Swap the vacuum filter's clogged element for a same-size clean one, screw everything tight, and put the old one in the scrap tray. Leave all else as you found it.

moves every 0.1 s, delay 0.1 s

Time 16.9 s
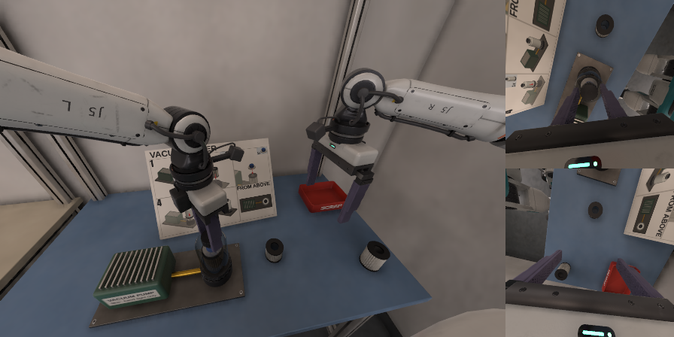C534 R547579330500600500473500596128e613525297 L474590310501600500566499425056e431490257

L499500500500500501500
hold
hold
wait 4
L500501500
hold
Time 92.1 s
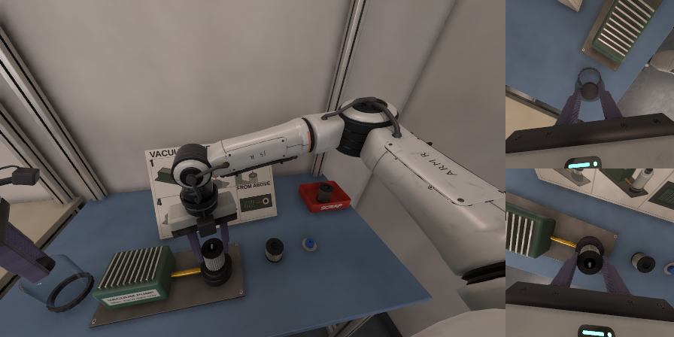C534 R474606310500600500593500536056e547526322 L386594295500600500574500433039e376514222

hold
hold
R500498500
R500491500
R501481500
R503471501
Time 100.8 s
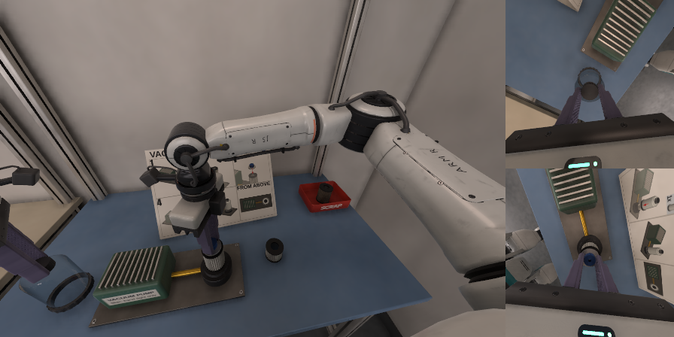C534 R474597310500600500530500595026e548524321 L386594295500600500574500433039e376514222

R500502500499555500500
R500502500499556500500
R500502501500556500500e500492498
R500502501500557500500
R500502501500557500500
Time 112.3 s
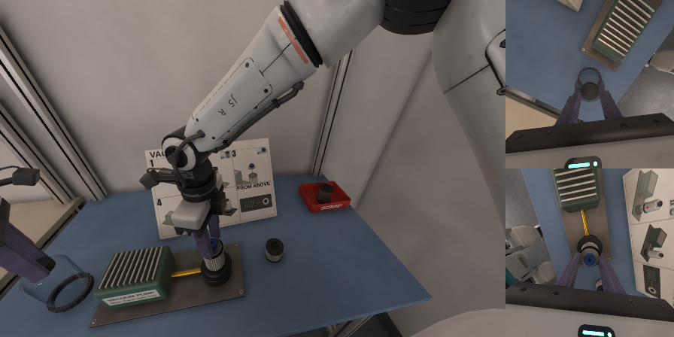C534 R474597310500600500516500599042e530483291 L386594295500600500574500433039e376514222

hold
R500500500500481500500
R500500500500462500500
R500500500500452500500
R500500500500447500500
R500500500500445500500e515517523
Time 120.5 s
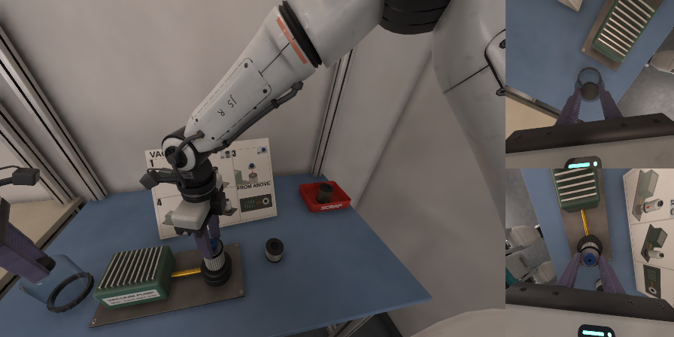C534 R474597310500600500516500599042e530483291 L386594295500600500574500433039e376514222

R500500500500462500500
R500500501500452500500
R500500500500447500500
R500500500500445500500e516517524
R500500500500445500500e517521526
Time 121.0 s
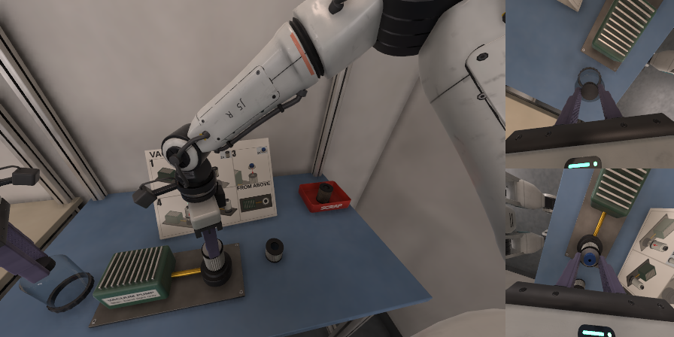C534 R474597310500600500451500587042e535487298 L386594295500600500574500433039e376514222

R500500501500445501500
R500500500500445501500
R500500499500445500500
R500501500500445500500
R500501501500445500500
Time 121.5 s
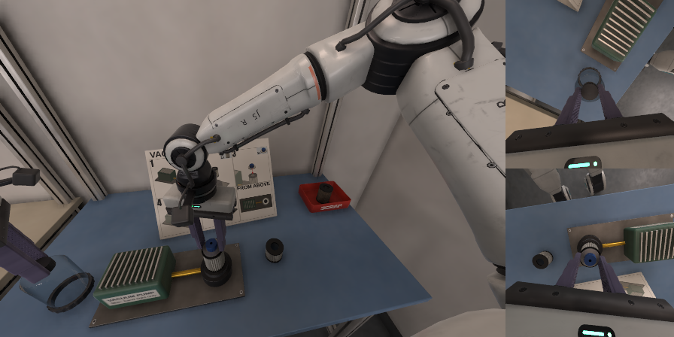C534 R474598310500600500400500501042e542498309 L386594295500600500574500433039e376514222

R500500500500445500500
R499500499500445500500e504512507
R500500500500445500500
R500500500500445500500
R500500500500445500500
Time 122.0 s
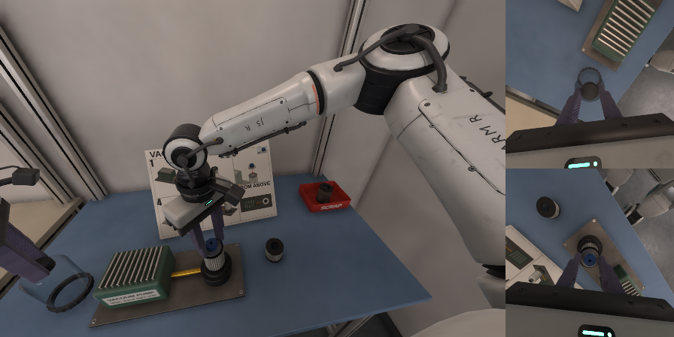C534 R474597310500600500448500414042e545505314 L386594295500600500574500433039e376514222

R500500500500445500500e503511506
R500500500500445500500
R500500500500444500500
R500500499499444500500e502510504
R500500500500445500500
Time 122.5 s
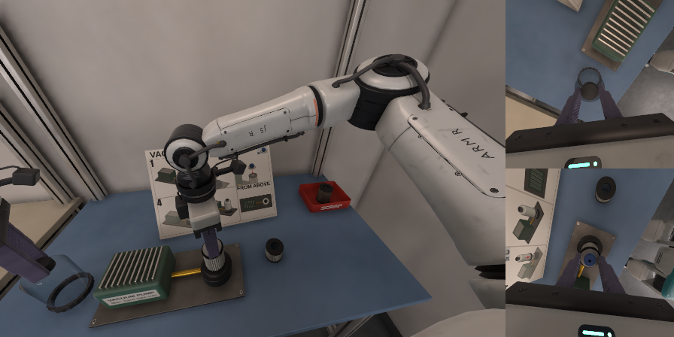C534 R474598310500600500548500412042e547513317 L386594295500600500574500433039e376514222

R500500500500445500500
R500501500500445500500
R500500500500445500500e501508503
R500500500500445500500
R500500500500445500500
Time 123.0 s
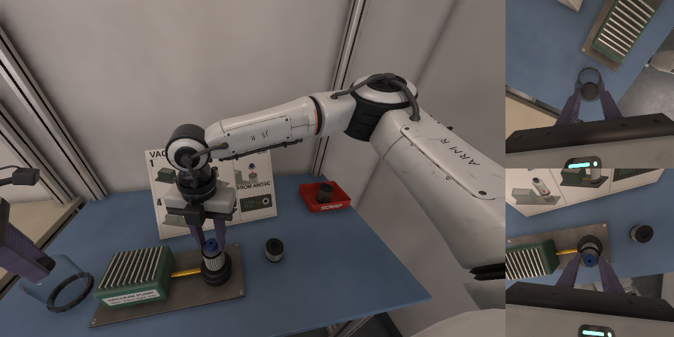C534 R474598310500600500600500497042e548518319 L386594295500600500574500433039e376514222

R500501500500444500500
R500500500500444500500e500505501
R500500500501445500500
R500499500501446500500
R501500500500449500500
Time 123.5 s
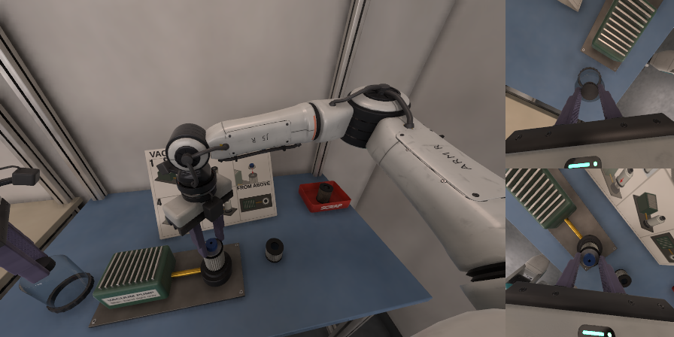C534 R474597310500600500553500585042e548522321 L386594295500600500574500433039e376514222

R500501500500457500460
R500500500500474500460
R500500499500490500460
R500500500
R500500500500500500460
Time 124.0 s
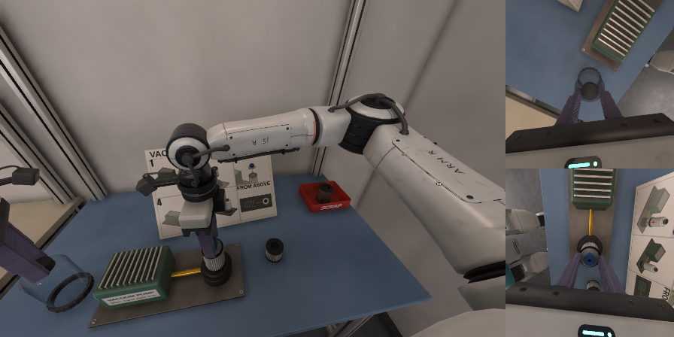C534 R474597310500600500493500600040e549525321 L386594295500600500574500433039e376514222

hold
hold
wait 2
R500500500500519500500e499495499
R500500500500539500500
R500500500500549499500
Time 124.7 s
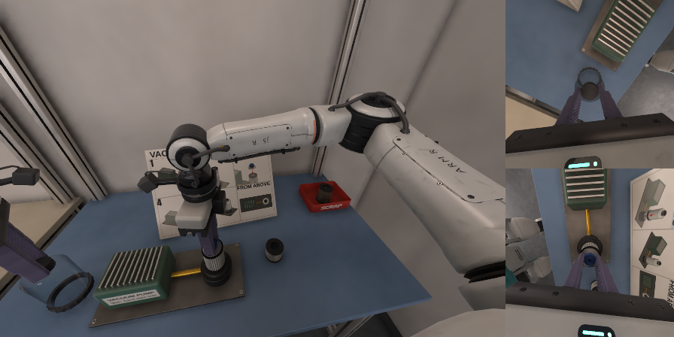C534 R474598310500600500513500599026e548524321 L386594295500600500574500433039e376514222

R500500501500553499500e499492498
R500500501500555500500
R500500501500555500500
R500500501500555500500e498490497
R500500501500556500500
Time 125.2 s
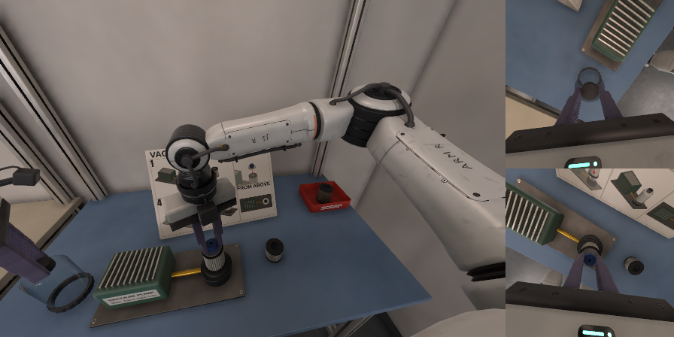C534 R474598310500600500590500543026e548521320 L386594295500600500574500433039e376514222

R500500501500556500500
R500500501500555500500
R501500501500555500500e498489496
R501500501500556500500
R501500501500556500500
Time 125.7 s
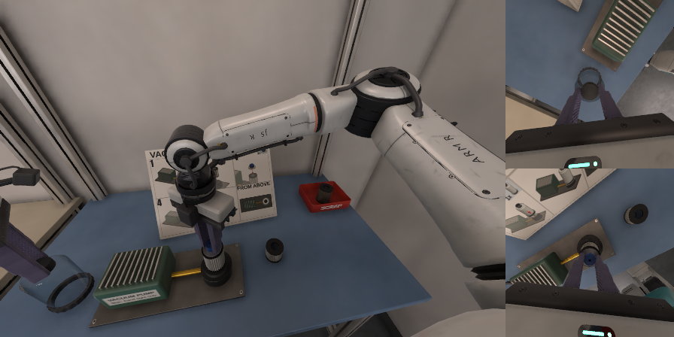C534 R474598310500600500583500444026e547516319 L386594295500600500574500433039e376514222

R501500501500555500500e498489495
R501500501500555500500
R501500501500556500500
R501500501500556500500e498487494
R501500500500555500500
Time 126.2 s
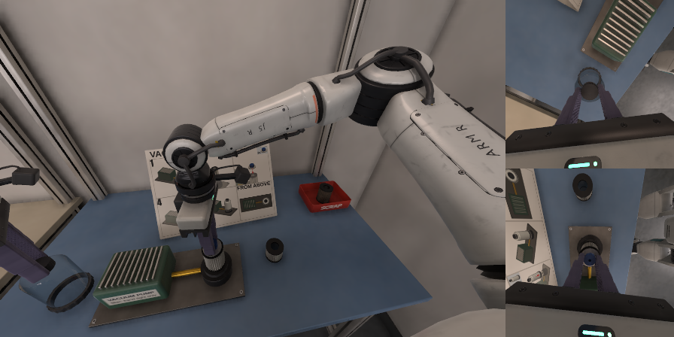C534 R474598310500600500493500400026e546510316 L386594295500600500574500433039e376514222

R501500500500555500500
R501500500500556500500e497485492
R501500500500556500500
R501500500500555500500
R501500500500555501500
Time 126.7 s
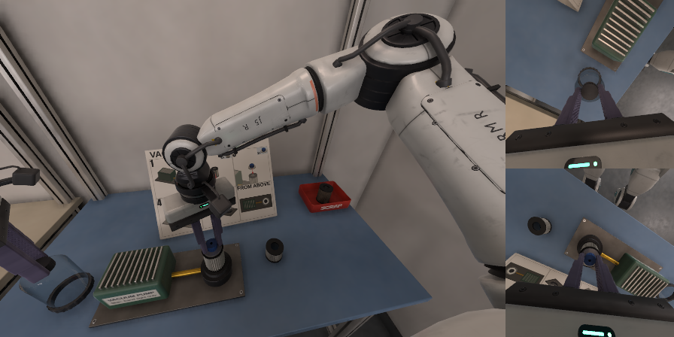C534 R474598310500600500410500456026e544503312 L386594295500600500574500433039e376514222

R501500499500556501500e495484488
R501500499500556500500
R500500499500555500500
R500500499500555500500
R500500500500555500500
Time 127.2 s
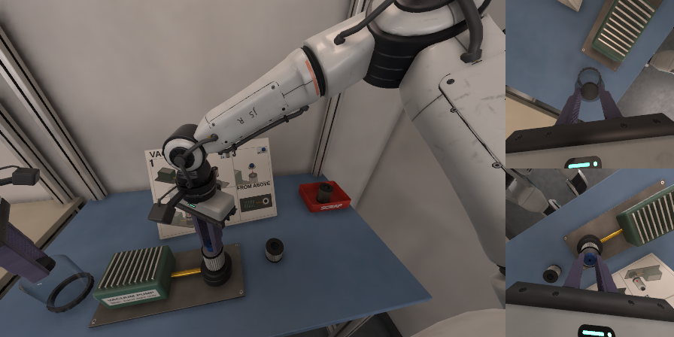C534 R474598310500600500417500556026e540495306 L386594295500600500574500433039e376514222

R500500500500555500500
R500500500500555500500
R500500500500551500500e486485480
R500500499500545500500e478481470
R500500500500529500500e481485474
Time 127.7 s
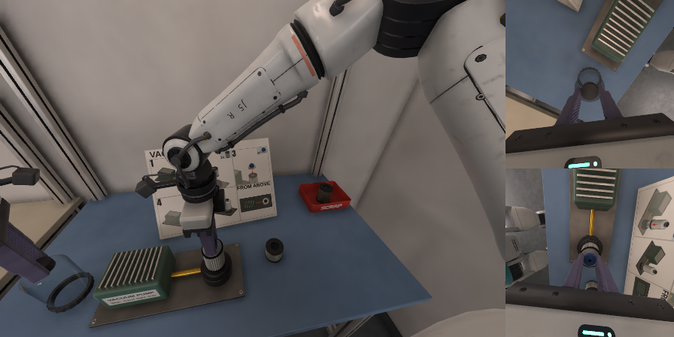C534 R474598310500600500498500600027e534487297 L386594295500600500574500433039e376514222

hold
R500500500500503500500
hold
R500500500500501500533 L500498500
L500488500
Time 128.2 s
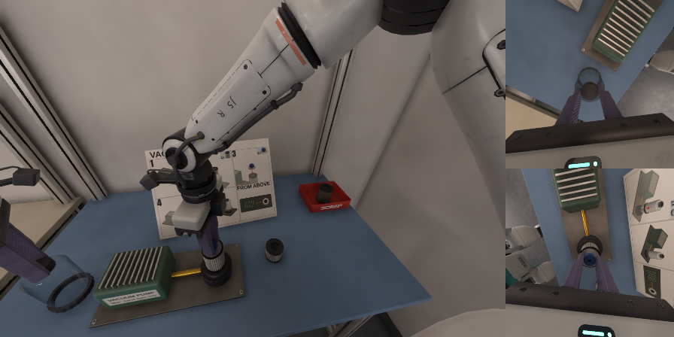C534 R474598310500600500515500599027e530483291 L386594295500600500574500433039e376514222

R501498500 L500475500
R501491500 L500460500
R502482501 L501452500
R507475502500499500500 L505450501500501500500
R515473505500497500540 L511456502500504500500e511481502
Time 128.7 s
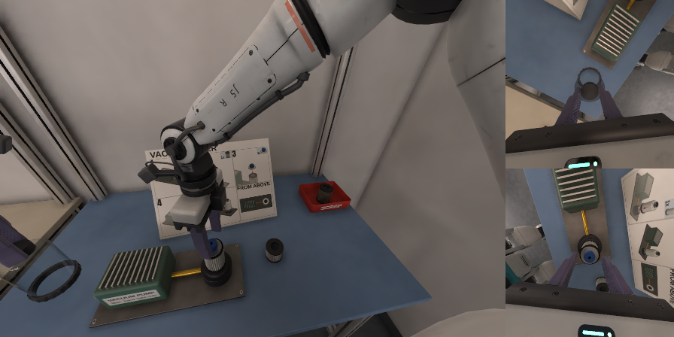C534 R475593310499600500516500599060e532482290 L387576295500600500574500433039e377509220

R529480508500495499540 L521466504500508500500
R541488511500493499540 L531476505500512500500
R547493513500492500528 L541486507500517500500
R548495514500492500500e547499506 L548494509500520500500
R549495514500491499500e553506510 L552499509500521500500
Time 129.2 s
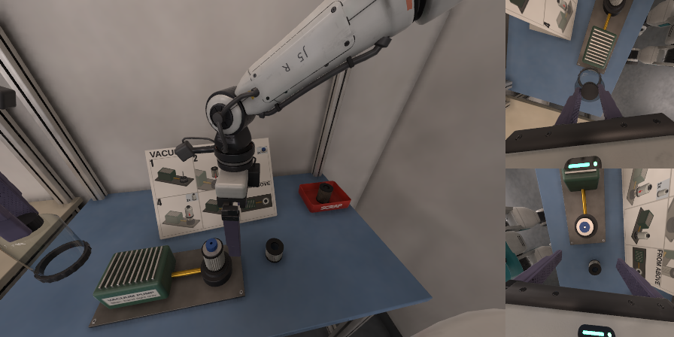C534 R494584315499600500504500600128e550477289 L402562298500600500557500418039e383501224

R550495514500491499500e559514511 L553500509500521500500
R550495514500492499500e560519509 L554500509500521499500
R549495514500492499500e559523506 L554500510500521499500
R549494514500491499500e557528503 L554500510500522500500
R549495514500491499500e556536501 L554499509500522500500
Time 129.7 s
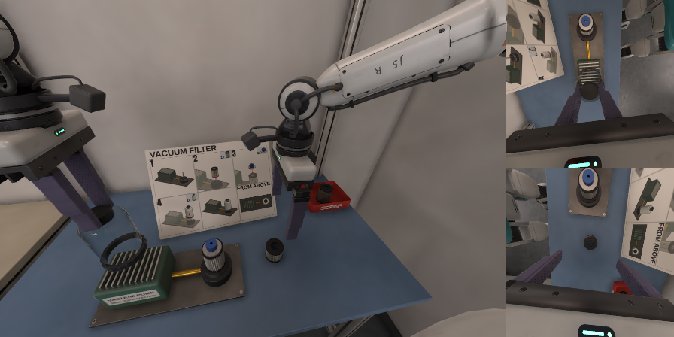C534 R521582323499600500488500599128e582485294 L432562303500600500520500402039e392497236

R549495514500492499500e554543499 L554499509500521499500
R548495514500492499500e548546497 L553500509500521499500
R539495512500494499500e535539496 L553500510500521499500
R528497508500496499500e520527497 L552501509500521499500
R514498504e509514499 L544507508501518499500
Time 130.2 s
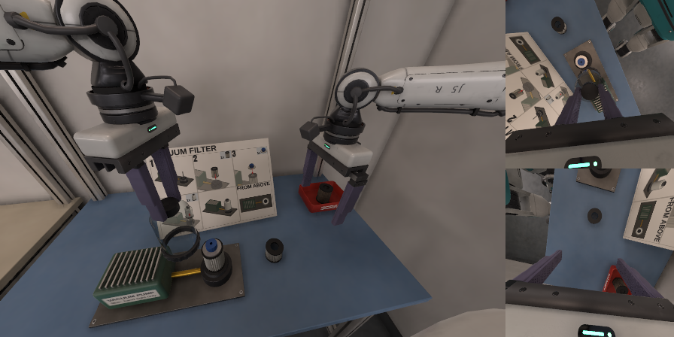C534 R544579329499600500474500597128e609507292 L461562308500600499479499402039e408495251

R504499501 L535516506501514499500
L520529503500508500500
R500500500 L507538501500503500500
L501541500
L499537500
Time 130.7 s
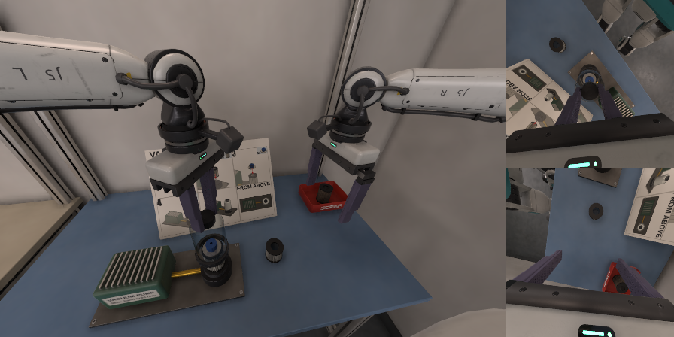C534 R546579330500600500473500596128e612511292 L474576310500600499462499407039e418500260

L499527500
L500517500
L500508500
hold
hold
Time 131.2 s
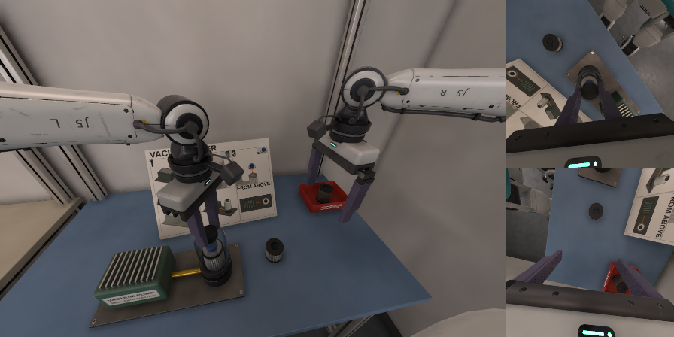C534 R546579330500600500473500596128e612511292 L474586310500600500462500407039e417506263

L500500500
L500502500
L500504501
L500506501
L500505500
L500503499
L501502500
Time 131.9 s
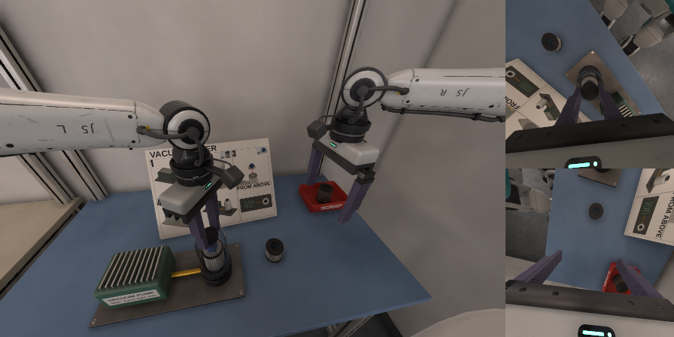C534 R546579330500600500473500596128e612511292 L474589310500600500462500407039e417506264

hold
hold
L501502500500508500500
L501502500500518500500
L501502500500534500500
L501502500500548499500
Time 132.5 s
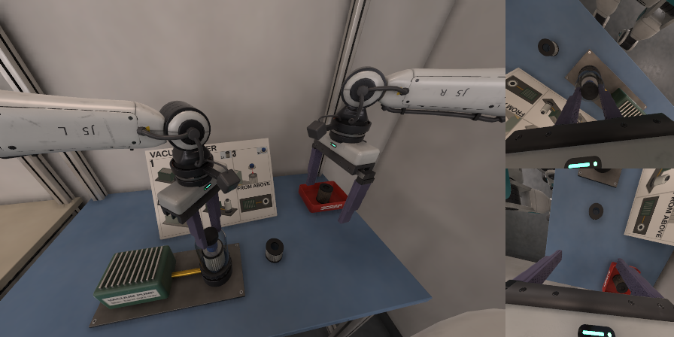C534 R546579330500600500473500596128e612511292 L474589310500600500446500416039e417507264

L501502500500555499500
L501501500500556499500
L500501500500556499500e496509502
L500501500500556499500
L500501500500556499500
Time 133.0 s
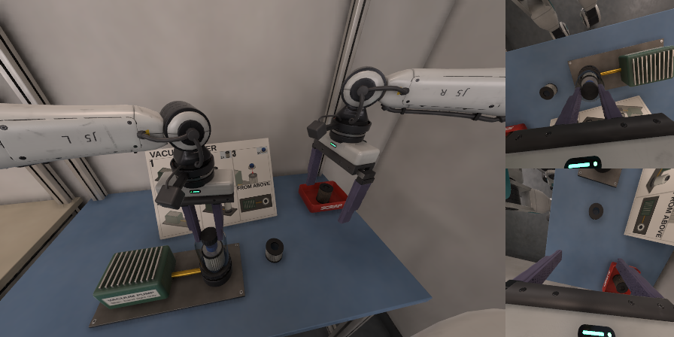C534 R546579330500600500473500596128e612511292 L474589310499600500400499502039e414513266

L500501500500555499500
L500501500500555499500
L500501500499555499500
L500501500499555500500
L500501500499556500500
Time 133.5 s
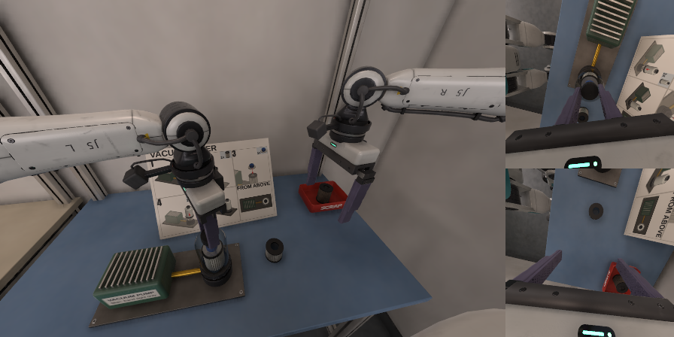C534 R546579330500600500473500596128e612511292 L474589310499600500451499587039e413519267

L500501500499556500500
L500501500499555500500e499506501
L500500500499555500500
L500500501499555500500
L500500501499556500500
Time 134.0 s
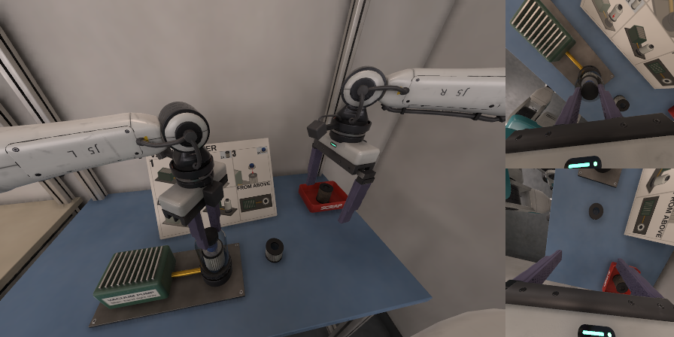C534 R546579330500600500473500596128e612511292 L474589310500600501551499586039e412523268

L500500501499556500500
L500500501500555500500
L500500501500555500500
L500500501500555500500
L500500501500553500500e501502501
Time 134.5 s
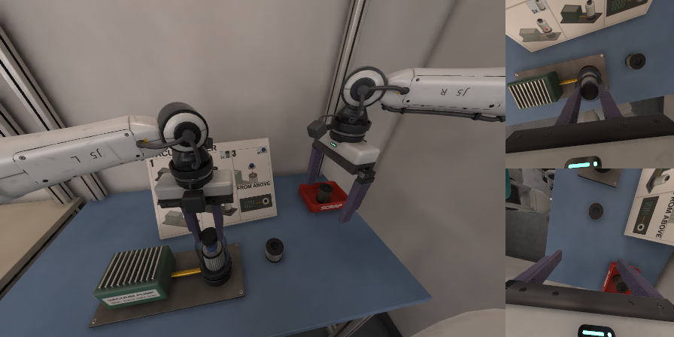C534 R546579330500600500473500596128e612511292 L474589310500600500600500499039e411527268

L500500501500540500500
L500500501500524500517
L500500501500511500500
L500500501500504500500
hold
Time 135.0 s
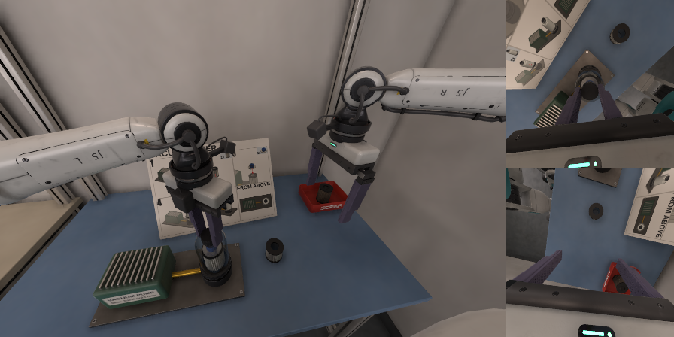C534 R546579330500600500473500596128e611511292 L474589310500600500586500449045e411529269

hold
hold
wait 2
L501500500500492500500
L501500500500482500500
L500500500500467500500
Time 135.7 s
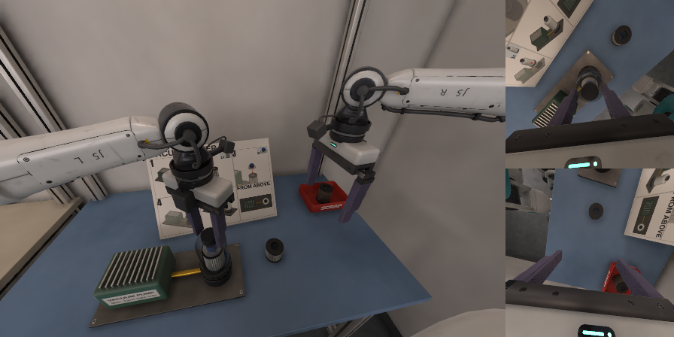C534 R546579330500600500473500596128e612511292 L474589310500600500590500456056e411528269

L499500500500453500500
L500500500500446500500
L500500500500444500500
L500500500500444500500
L500500500500445500500e502491499
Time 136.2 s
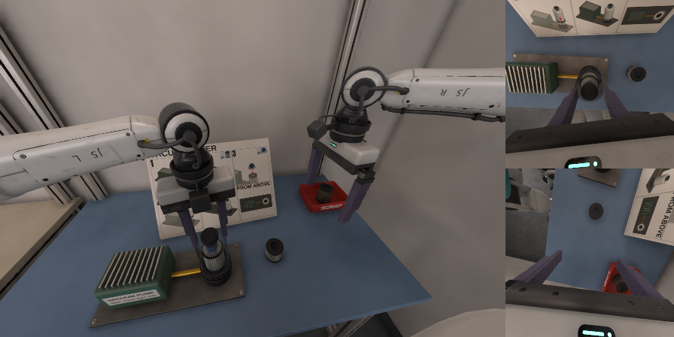C534 R546579330500600500473500596128e611511292 L474589310500600500590500545056e411526268

L500499500500445500500
L500499500500445500500
L500500500500445500500
L500501500500444500500
L500500500500444500500
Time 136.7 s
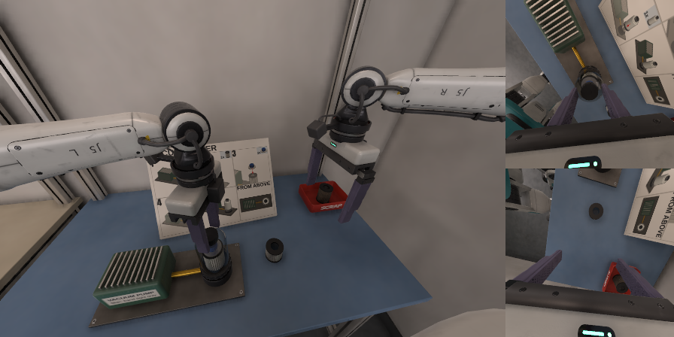C534 R546579330500600500473500596128e612511292 L474589310499600500507500600056e412522268

L500499500500445499500e501490498
L500500500500445500500
L500500500500445500500
L500500499500445500500
L500500500500445500500
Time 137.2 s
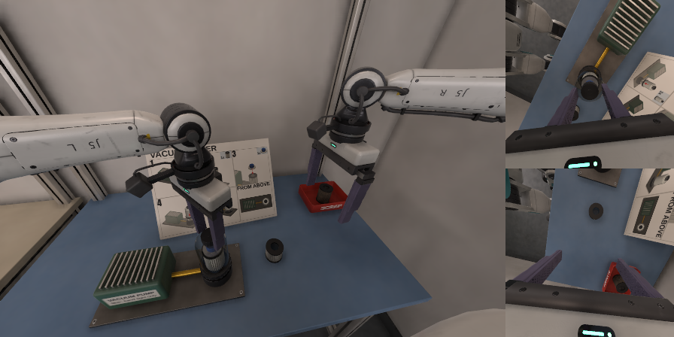C534 R546579330500600500473500596128e611511292 L474589310500600500417500556056e413518267

L500500500500444500500
L500500500500444500500e503487496
L500500500500445500500
L500500500500445500500
L500500500500445500500
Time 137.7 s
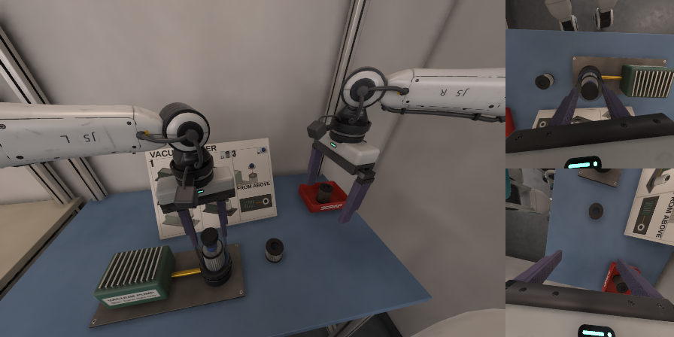C534 R546579330500600500473500596128e612511292 L474589310500600500410500457056e414512265

L500500500500447500500
L500500500500460500500
L500499500500476500460
L500500500500489500460
L500500500500496500460
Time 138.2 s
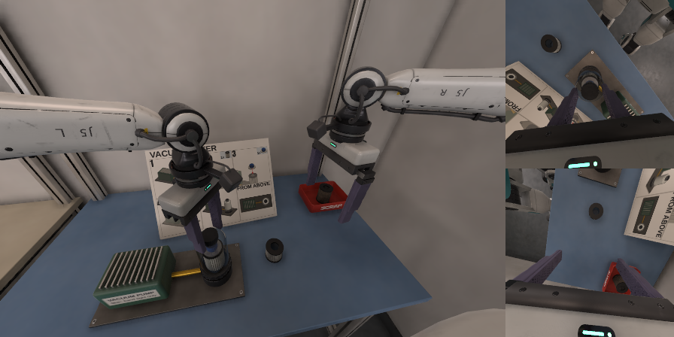C534 R546579330500600500473500596128e612511292 L474589310501600500461500408056e416507264

hold
hold
L500500500500501500461
hold
hold
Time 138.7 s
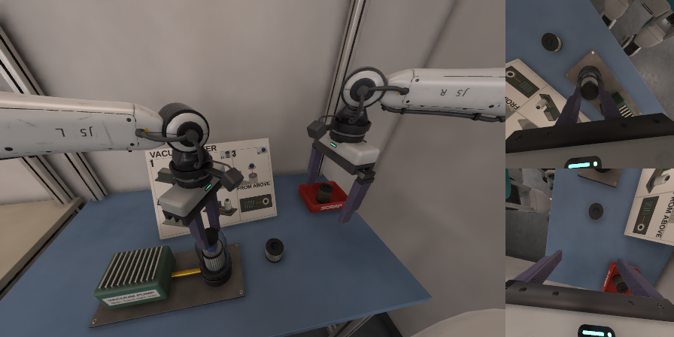C534 R546579330500600500473500596128e612511292 L474589310500600500462500407039e416507264

hold
L500500500500507500500
L500500500500518500500
L500500500500534500500
L500500500500547500500
L500500500500554500500
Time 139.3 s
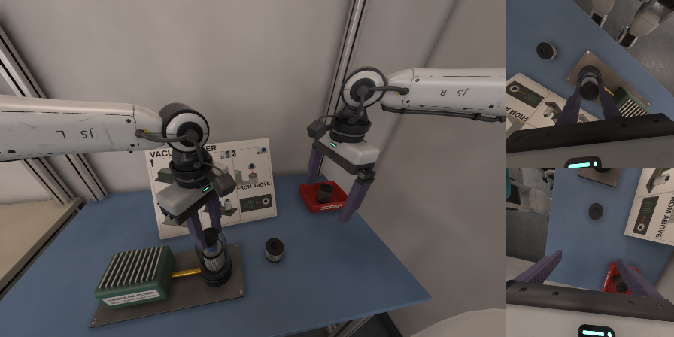C534 R546579330500600500473500596128e612511292 L474589310500600500438500421039e415509264

L500500500500555500500
L500500500500555500500
L500500500500555500500e498508502
L500500500500556500500
L500500500500556500500
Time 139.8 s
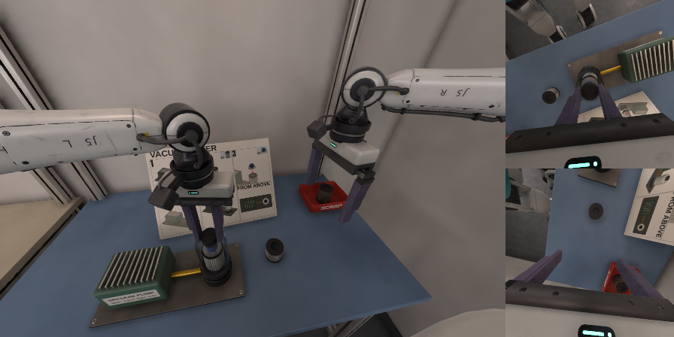C534 R546579330500600500473500596128e612511292 L474589310500600500401500512039e413515266

L500500500500555500500
L500500500500555500500
L500500500500555500500
L500500500500555500500
L500500500500556500500e499505501
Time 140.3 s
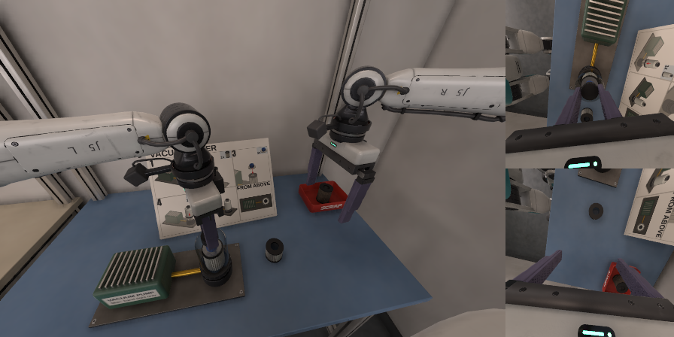C534 R546579330500600500473500596128e612511292 L474589310500600500460500592039e412521267

L500500500500556500500
L500500501500555500500
L500500501500555500500
L500500500500555500500
L500500501500556500500
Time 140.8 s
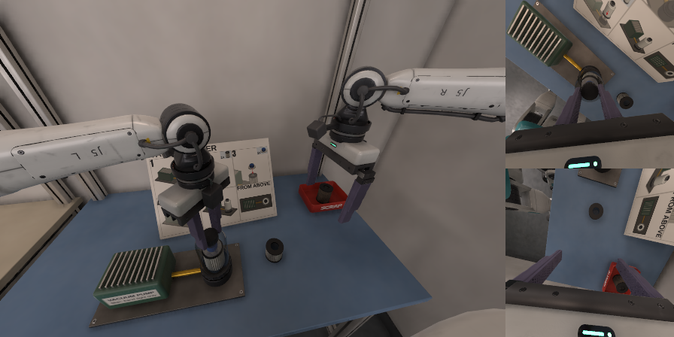C534 R546579330500600500473500596128e612511292 L474590310499600500559500580039e412524268

L500500501500556500500
L500500501500555500500
L500500501500555500500
L500500501500553500500
L500500501500540500500
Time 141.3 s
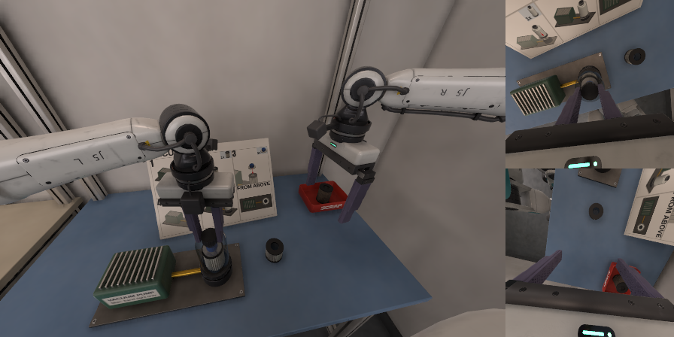C534 R546579330500600500473500596128e612511292 L474590310500600501599500489039e411528269

L500500501500524500517
L500500501500511500500
L500500501500504500500
hold
hold
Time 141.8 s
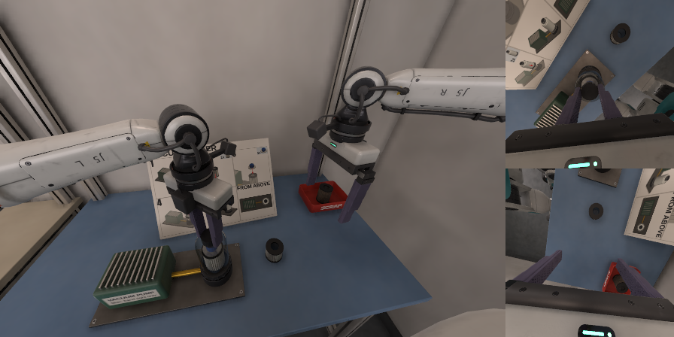C534 R546579330500600500473500596128e612511292 L474590310500600501586500449047e411530269

hold
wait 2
L500500499499492500500e500495499
L500500499500482500500
L500500500500467500500
L500500500500453500500
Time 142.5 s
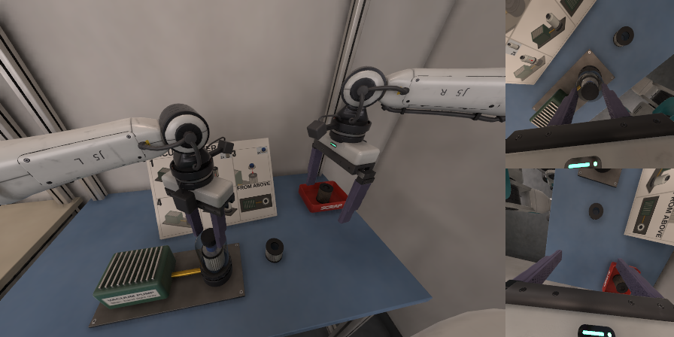C534 R546579330500600500473500596128e612511292 L474590310500600500592500460056e411528269

L500500500500446500500
L500500500500444500500
L500500500500444500500
L500500500500445500500
L500500500500445500500
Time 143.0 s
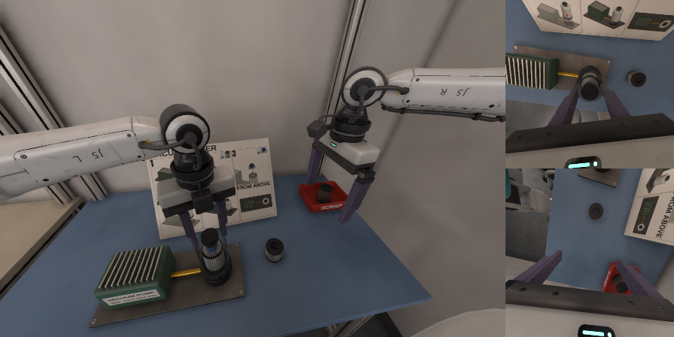C534 R546579330500600500473500596128e612511292 L474590310500600500584500554056e411526268

L500500500500445500500
L500499500500445500500e501490498
L500499500500444499500
L500500500500444500500
L500500500500445500500
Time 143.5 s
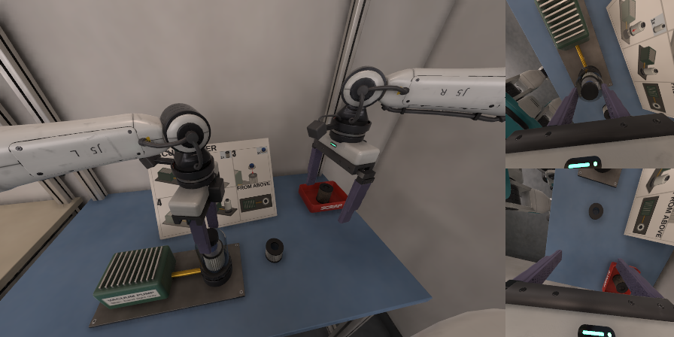C534 R546579330500600500473500596128e611511292 L474590310500600500496500600056e412522268

L501500500500445500500
L500500500500445500500
L500500500500445500500
L500500500500445500500e502488497
L500500500500445500500
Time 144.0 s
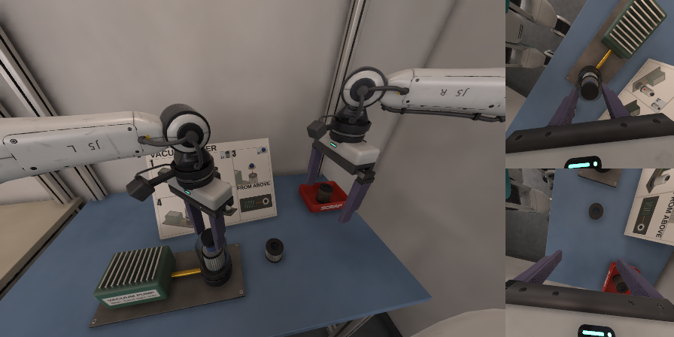C534 R546579330500600500473500596128e612511292 L474590310500600499412500547056e413518267

L500500500500444500500
L500500500500444500500
L500500500500445501500
L500500500500445500500
L500500500500447500500
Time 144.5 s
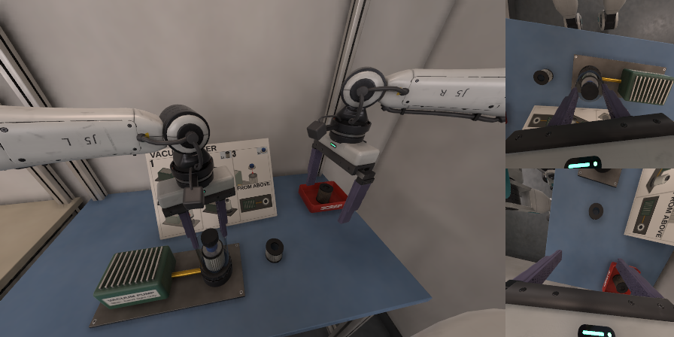C534 R546579330500600500473500596128e612511292 L474590310500600500415500448056e414512265

L500499500500460500500
L500500500500476500460
L500500500500489500460
L500500500500496500460
L500500500500500500460
